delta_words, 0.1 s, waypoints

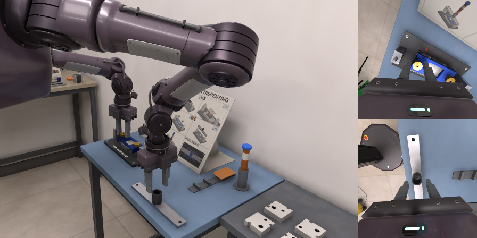R -46 495 727, 0 100 1, 77 0 64, 46. L -215 506 1113, -1 100 0, 87 1 -49, 33. Base. Camera 565, 1 36 93, 100 -4 0

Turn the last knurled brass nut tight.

L near 1 ccw 9 close 33 B500500500
